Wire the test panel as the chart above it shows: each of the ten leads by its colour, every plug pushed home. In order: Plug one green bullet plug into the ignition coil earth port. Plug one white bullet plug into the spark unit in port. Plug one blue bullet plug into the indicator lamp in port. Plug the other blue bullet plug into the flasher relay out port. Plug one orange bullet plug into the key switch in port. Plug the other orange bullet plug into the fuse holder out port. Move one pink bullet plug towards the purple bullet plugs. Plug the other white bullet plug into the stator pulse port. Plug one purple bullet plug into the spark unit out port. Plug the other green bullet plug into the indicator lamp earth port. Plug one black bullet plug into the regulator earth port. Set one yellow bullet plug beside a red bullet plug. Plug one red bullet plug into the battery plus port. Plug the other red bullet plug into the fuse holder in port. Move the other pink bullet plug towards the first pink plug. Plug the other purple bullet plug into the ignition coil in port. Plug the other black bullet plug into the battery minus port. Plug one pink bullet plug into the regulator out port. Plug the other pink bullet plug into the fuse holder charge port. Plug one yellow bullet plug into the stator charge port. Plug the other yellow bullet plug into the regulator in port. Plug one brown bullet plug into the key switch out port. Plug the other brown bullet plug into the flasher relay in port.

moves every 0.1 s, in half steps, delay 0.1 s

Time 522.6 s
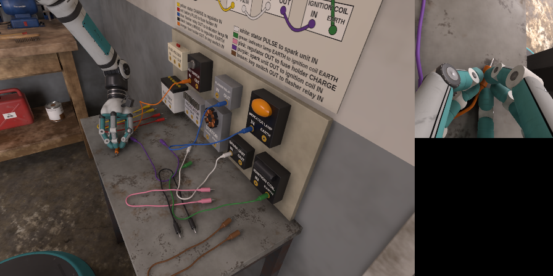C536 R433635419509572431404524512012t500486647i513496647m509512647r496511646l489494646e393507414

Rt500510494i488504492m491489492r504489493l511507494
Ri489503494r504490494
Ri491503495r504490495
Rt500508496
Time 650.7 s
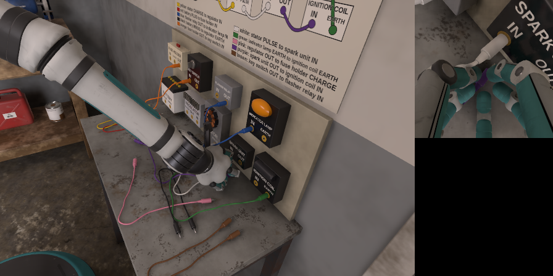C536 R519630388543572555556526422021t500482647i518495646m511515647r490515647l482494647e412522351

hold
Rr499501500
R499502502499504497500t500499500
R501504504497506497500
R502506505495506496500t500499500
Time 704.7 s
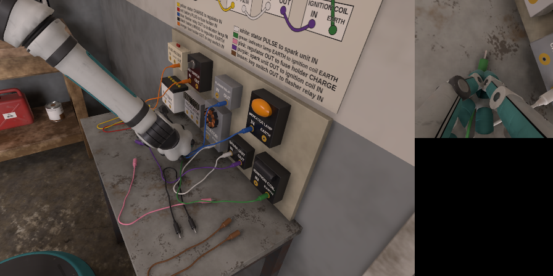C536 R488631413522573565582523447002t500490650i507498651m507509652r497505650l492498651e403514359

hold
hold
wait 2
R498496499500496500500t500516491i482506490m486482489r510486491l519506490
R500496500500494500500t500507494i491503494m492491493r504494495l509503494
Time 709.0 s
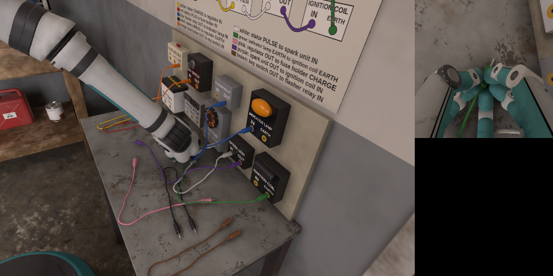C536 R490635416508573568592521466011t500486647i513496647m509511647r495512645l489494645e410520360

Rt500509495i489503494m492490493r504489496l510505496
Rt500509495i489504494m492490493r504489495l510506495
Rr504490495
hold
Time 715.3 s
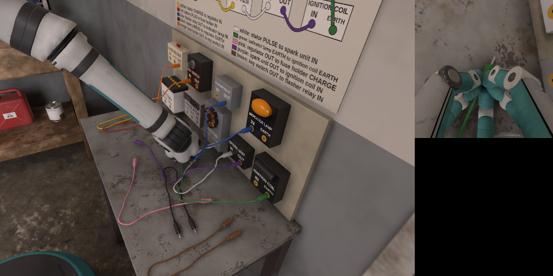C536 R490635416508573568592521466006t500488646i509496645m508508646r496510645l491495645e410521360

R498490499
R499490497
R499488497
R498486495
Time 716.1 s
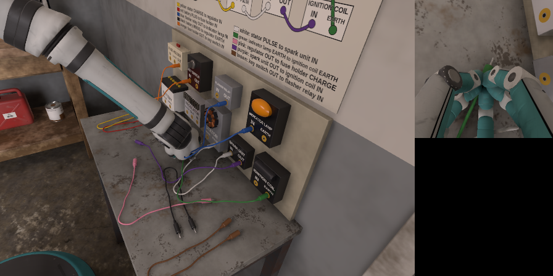C536 R489632416508573568592521466006t500488646i509496645m508508646r496510645l491495645e409519360

hold
hold
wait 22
R488490491501506498500
R476482483503512499500
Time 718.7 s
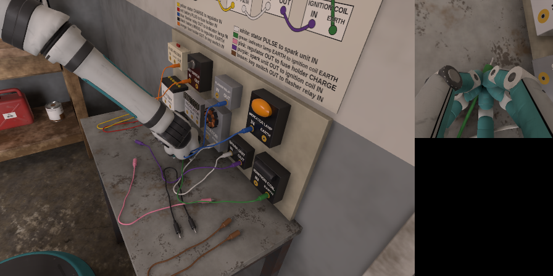C536 R489631415508573568592521466006t500488646i509496645m508508646r496510645l491495645e408518360

R465472474504518499500
R458468470506524500500
R455470465507526498500
R457474461505526498500
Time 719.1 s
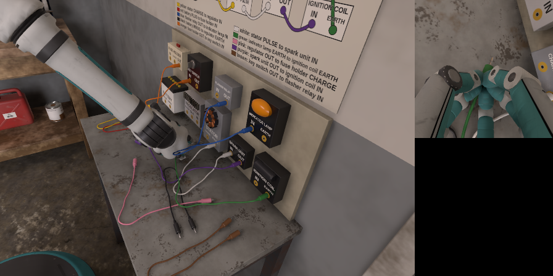C536 R483626410518571568587522455006t500488646i509496645m508508646r496510645l491495645e399510357

R457476459503526499500
R458476457502526501500
R459478455503526499500t500508495
R459480453503526499500
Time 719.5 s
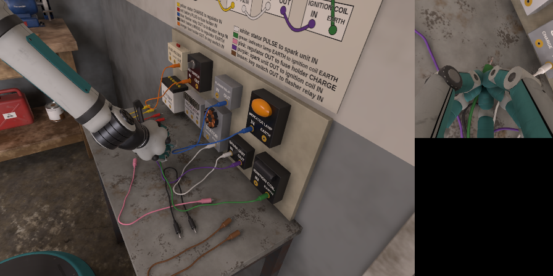C536 R474621402532568565576522439006t500488646i509496645m508508646r496510645l491495645e386502353

R461478456503526499500
R465478456502526501500
R481478453502520501500
R500478447502516501500
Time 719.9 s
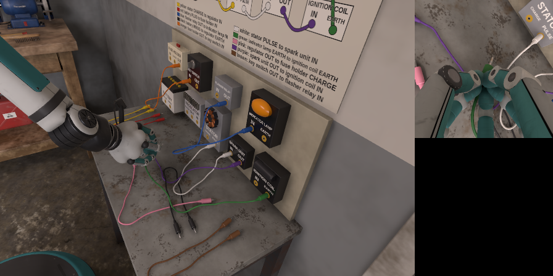C536 R466616392545567559562523425006t500488646i509496645m508508646r496510645l491495645e372497350

R511478445503516503500
R513478445505514504500
R516476444503514503500
R516476444503514503500
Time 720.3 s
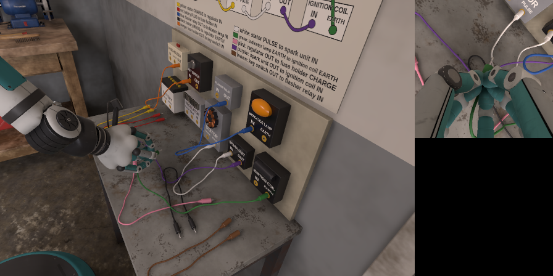C536 R467611380551566555553526419006t500488646i509496645m508508646r496510645l491495645e366495348

R518474445504514501500
R518476445504514501500
R521476448505512504500
R524474451505512504500
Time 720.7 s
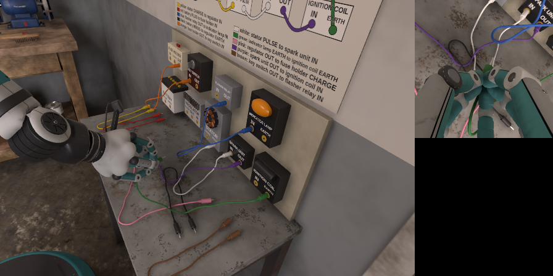C536 R471606367556565551544530415006t500488646i509496645m508508646r496510645l491495645e364495346

R532474458507510505500
R542474466507508505500
R548474468509506505500
R548472468509506505500
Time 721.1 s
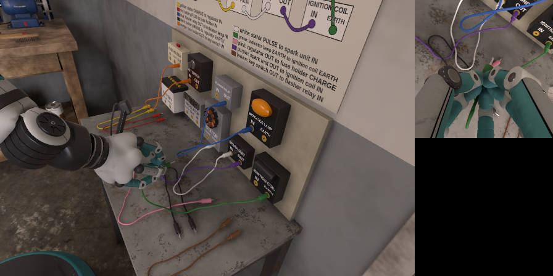C536 R478600358557565550536535414006t500488646i509496645m508508646r496510645l491495645e366495344

R545470469509506505500
R547470470509506505500
R547472470509508505500
R546472474507506505500
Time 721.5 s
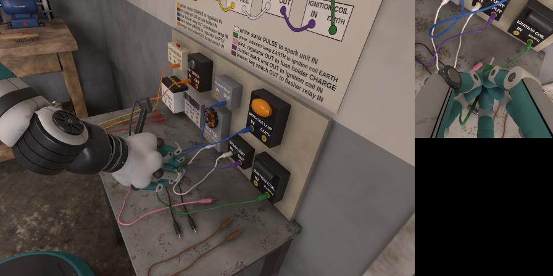C536 R489594351556564552531543415006t500488646i509496645m508508646r496510645l491495645e373497342

R547478494505504504500
R551484516
R553488530500502500500
R552490534501502498500
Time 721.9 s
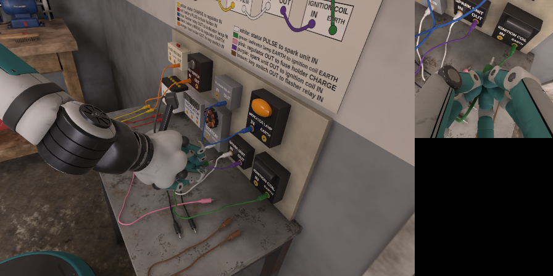C536 R500590349556564553526547416006t500488646i509496645m508508646r496510645l491495645e380500340

R550490533501502498500
R552488532
R552488532501502498500
R550488531
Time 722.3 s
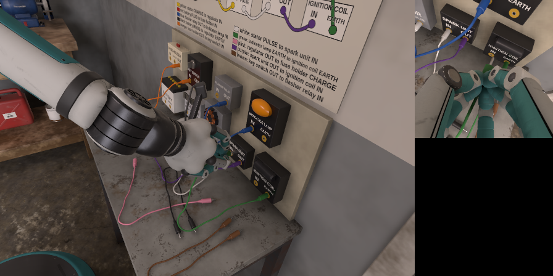C536 R512588357556564553526547416006t500488646i509496645m508508646r496510645l491495645e387503341

R545490529500502500500
R540492525500502500500
R531494520
R521496514
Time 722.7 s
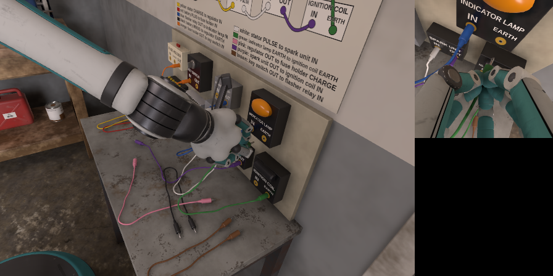C536 R523586363557564552524547415006t500488646i509496645m508508646r496510645l491495645e394507343

R508498507
hold
hold
hold
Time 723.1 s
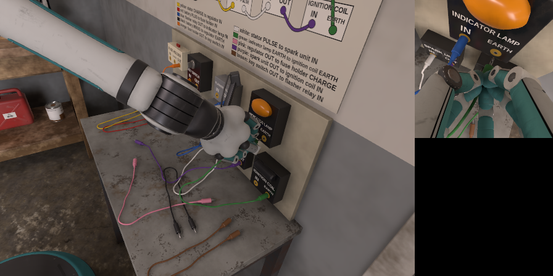C536 R526586365557564552524547415006t500488646i509496645m508508646r496510645l491495645e396508343

hold
hold
hold
R500498500
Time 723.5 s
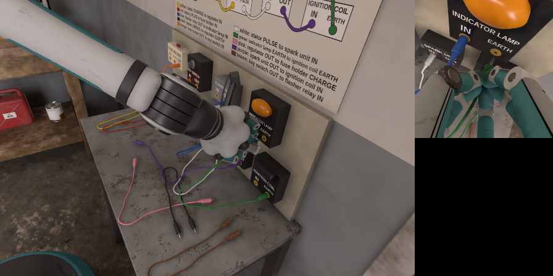C536 R526586365557563552524547415006t500488646i509496645m508508646r496510645l491495645e396508343

R502498501497500501500
R504498501497500503500
R504496501499500504500
R502496501499502504500
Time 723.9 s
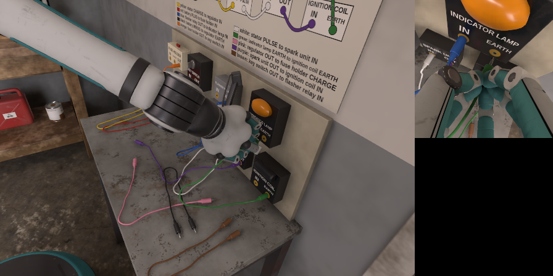C536 R527586365557565551524547415006t500488646i509496645m508508646r496510645l491495645e397508343

R501498503499502504500
hold
hold
R498496499
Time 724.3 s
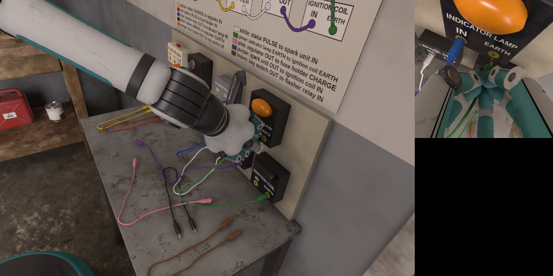C536 R528587365555567550522547414006t500488646i509496645m508508646r496510645l491495645e398509344

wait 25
R497498501
hold
R497498503
hold
R497496501
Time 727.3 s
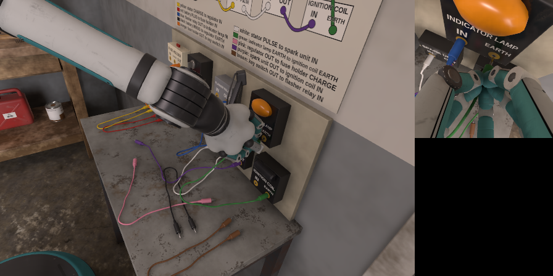C536 R528587366555567550522547414006t500488646i509496645m508508646r496510645l491495645e398509344

hold
R498496499
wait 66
R499496502
R499494502
hold
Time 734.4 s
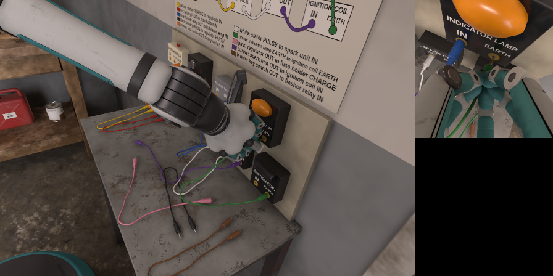C536 R528586366555567550522547414006t500488646i509496645m508508646r496510645l491495645e398509344

hold
R500496500
hold
R499498502
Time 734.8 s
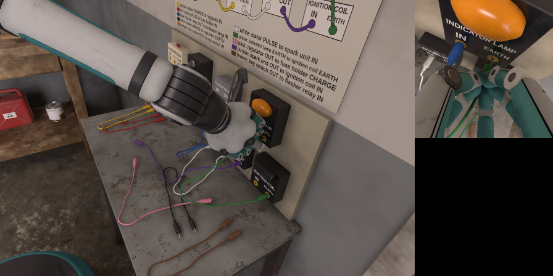C536 R528586366555567550522547414006t500488646i509496645m508508646r496510645l491495645e398509344

hold
hold
R498498499
hold
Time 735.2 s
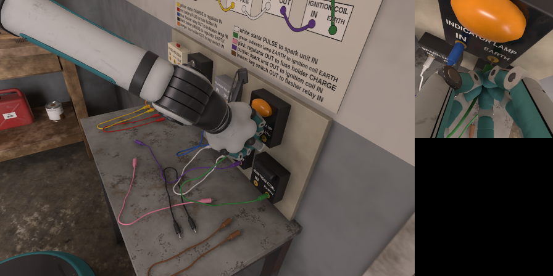C536 R528586366555567550522547414006t500488646i509496645m508508646r496510645l491495645e398509344

hold
hold
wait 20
R500498500
R501498503
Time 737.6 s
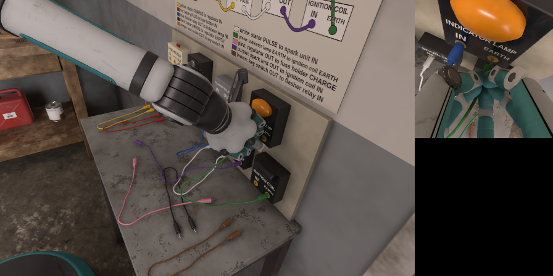C536 R528586366555567550522547414006t500488646i509496645m508508646r496510645l491495645e398509344

R501498503
R501498503
R503498503
R503498503
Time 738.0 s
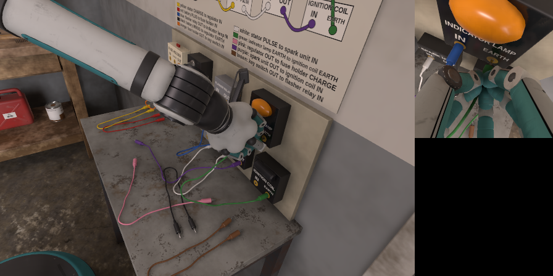C536 R529586367555567550522547414006t500489646i509496645m507508646r496510645l491495645e399510344

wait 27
R498498499
R496498499t500508496
R494498498t500505497i495502497m495495496r502493496l505503496
R494498498t500499499i502500500m499501499r497500500l498501500
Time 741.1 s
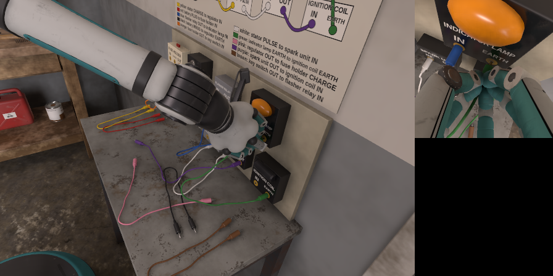C536 R529586367555567550522547414006t500489646i509496645m507508646r496510645l491495645e399510344

R494498498501498496500t500495500i507499501m502506500r494504501l493499501
R496500499503498491500t500495501i507499502m503506501l493499502
R498502499507500488500m502504501r495504502
R498502499507500488500t500498500r497502501
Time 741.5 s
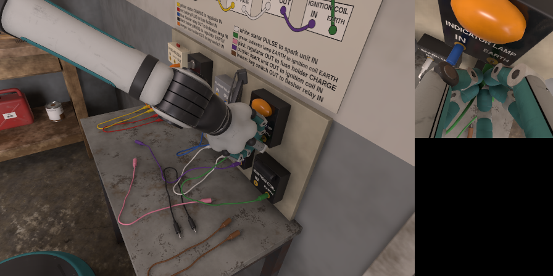C536 R529586367557564551524547415015t500484646i514495646m509512646r492512646l486495646e398510344

R499500497506500489500r499501500
R499500497506500489500
hold
hold
